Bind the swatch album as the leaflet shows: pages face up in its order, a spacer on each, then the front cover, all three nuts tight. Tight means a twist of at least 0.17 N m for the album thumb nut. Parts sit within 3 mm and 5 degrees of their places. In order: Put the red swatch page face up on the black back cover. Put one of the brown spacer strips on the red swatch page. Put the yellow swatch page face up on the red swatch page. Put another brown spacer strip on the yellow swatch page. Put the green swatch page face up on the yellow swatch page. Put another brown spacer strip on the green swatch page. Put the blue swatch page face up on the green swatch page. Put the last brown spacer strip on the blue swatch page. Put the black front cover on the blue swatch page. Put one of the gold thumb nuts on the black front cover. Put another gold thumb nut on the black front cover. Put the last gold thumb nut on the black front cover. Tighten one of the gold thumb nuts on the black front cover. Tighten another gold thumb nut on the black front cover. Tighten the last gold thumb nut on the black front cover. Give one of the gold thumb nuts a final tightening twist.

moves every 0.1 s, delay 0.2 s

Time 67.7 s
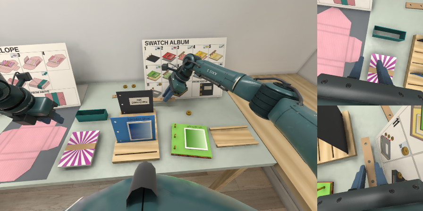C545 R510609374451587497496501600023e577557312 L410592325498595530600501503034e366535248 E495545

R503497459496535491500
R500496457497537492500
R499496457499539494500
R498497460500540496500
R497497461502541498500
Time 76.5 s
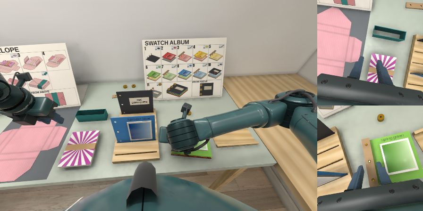C545 R516611319505586550599500489034e587561308 L410592325498595530600501503034e366535248 E495545

R500504501
R500502501
hold
hold
R500500500499500500466
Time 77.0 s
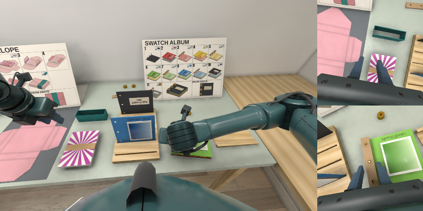C545 R516613320505586550599501489034e587562307 L410592325498595530600501503034e366535248 E495545

hold
hold
hold
hold
hold
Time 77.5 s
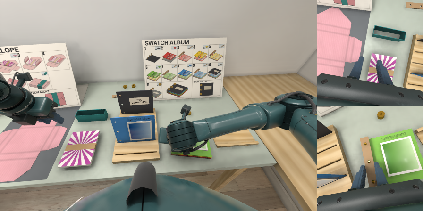C545 R516613320505587549599501488023e587561307 L410592325498595530600501503034e366535248 E495545

hold
hold
hold
R501499499
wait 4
R500502500
R501504500
R501506499
R500505500
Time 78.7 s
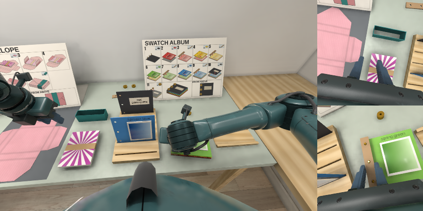C545 R516613319505587549599501488023e587562307 L410592325498595530600501503034e366535248 E495545

R500505500
hold
R500501500
hold
hold
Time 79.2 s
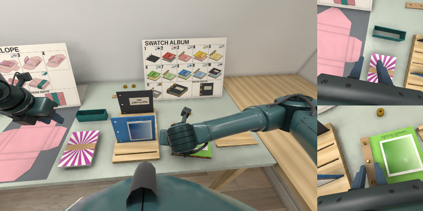C545 R517615319505587549599501488023e587563307 L410592325498595530600501503034e366535248 E495545

R500501500
R500502501500500500514
R500501501500500500511
hold
hold
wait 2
